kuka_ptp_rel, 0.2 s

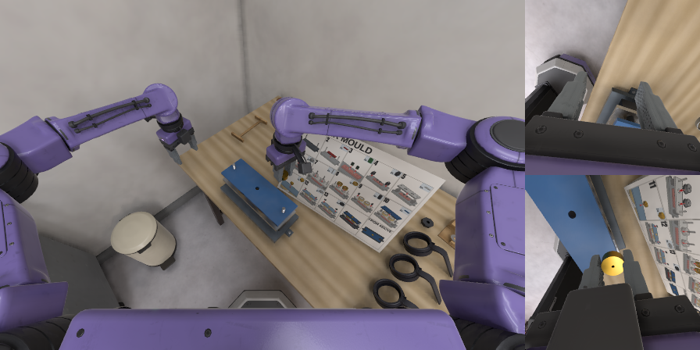R joints 102 29 78 100 -51 -99 66, 475 -62 1018, 0 -1 -100, 56 -83 1, 29. L joints 101 43 68 80 -51 -92 -62, 587 264 982, 0 0 -100, 83 -55 0, 66. Torso joints 807. Base. Head 0 55. Camera 123 0 1512, 57 0 -82, 0 -100 0

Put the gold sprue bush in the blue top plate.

R: PTP_REL {A1 -3.15, A2 -6.97, A3 -0.09, A4 -6.21, A5 -2.39, A6 1.70, A7 0.36}
R: GRIP(19.3)
